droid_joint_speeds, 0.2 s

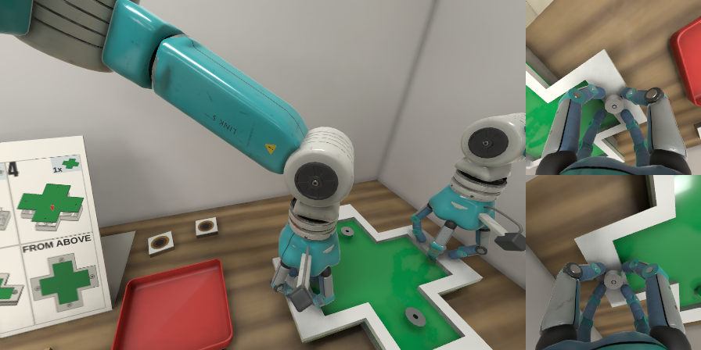R joints 72 25 -94 52 -87 61 159, 546 -171 69, 0 0 -100, 47 88 0, 35, tips 0 -24 123, 25 0 123, 0 25 123, -25 0 124. L joints 75 22 -101 90 -105 61 -131, 376 50 71, 0 0 -100, -77 64 0, 36, tips 0 24 123, 25 0 123, 0 -25 123, -24 0 123. Torso joints 602. Base. Head 22 31. Camera 160 33 399, 79 31 -52, 37 -93 0

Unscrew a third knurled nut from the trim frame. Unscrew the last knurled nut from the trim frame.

[0.00, 0.00, 0.00, 0.00, 0.00, 0.00, 0.00, 0.80, 0.000, 0.018, 0.005, -0.029, 0.000, 0.000, 0.000, -0.041, 0.005, 0.028, 0.000, 0.002, 0.00, 0.00, 0.00, 0.00, 0.00, 0.00, 0.00, 0.78, 0.000, -0.017, 0.000, -0.025, 0.000, 0.003, 0.000, 0.026, 0.000, 0.025, 0.000, 0.001, 0.000, 0.000, 0.000, 0.00, 0.00, 0.00]
